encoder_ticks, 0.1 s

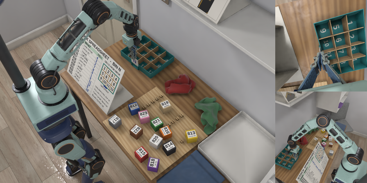R joints 3 50 21 93 -24 41 -69, 559 110 893, 1 0 -100, 99 15 1, 1. Torso joints 430. Base. Camera -92 -991 2251, 31 51 -80, 83 -56 -4
2081,2615,2285,3104,1770,2520,1261,1,430,0,0,2048

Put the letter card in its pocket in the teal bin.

2079,2619,2282,3106,1768,2512,1264,0,430,0,0,2048
